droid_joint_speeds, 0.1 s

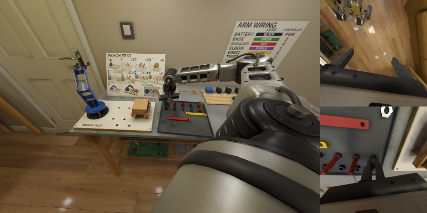R joints 96 83 -112 101 -103 67 -122, 407 -474 40, 17 -12 -98, 59 81 0, 10. L joints 21 113 20 124 -46 109 -139, 236 327 343, 0 0 -100, 0 100 0, 110. Torso joints 372. Base. Head -48 40. Camera 97 -64 455, 51 -57 -64, -75 -67 0

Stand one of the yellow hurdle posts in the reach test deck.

[0.08, 0.04, 0.09, 0.05, 0.04, 0.16, -0.03, 1.00, 0.01, -0.01, 0.00, 0.00, 0.00, 0.00, 0.00, 0.00, 0.000, 0.000, 0.000, 0.00, 0.00, 0.00]
